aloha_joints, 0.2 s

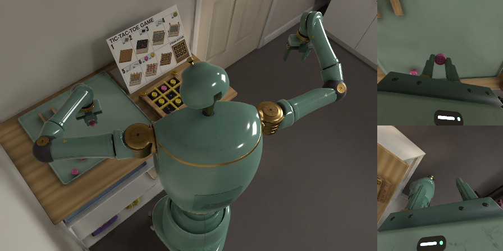R joints 97 82 -59 97 -159 162 -47, 405 -509 294, 1 0 -100, -17 -99 0, 75. L joints 106 89 -106 120 114 -97 71, 372 430 93, 0 1 -100, 16 -99 -1, 27. Torso joints 276. Base. Camera -499 257 1386, 50 -17 -85, -23 -97 5
[1.842, 1.556, -1.852, 2.103, 1.991, -1.701, 1.235, 0.24, 1.692, 1.435, -1.028, 1.688, -2.777, 2.819, -0.825, 0.68, 0.276, 0.000, 0.000, 0.000]

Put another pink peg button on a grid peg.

[1.893, 1.400, -1.925, 2.098, 1.981, -1.649, 1.403, 0.19, 1.665, 1.434, -1.012, 1.687, -2.757, 2.794, -0.803, 0.68, 0.279, 0.000, 0.000, 0.000]
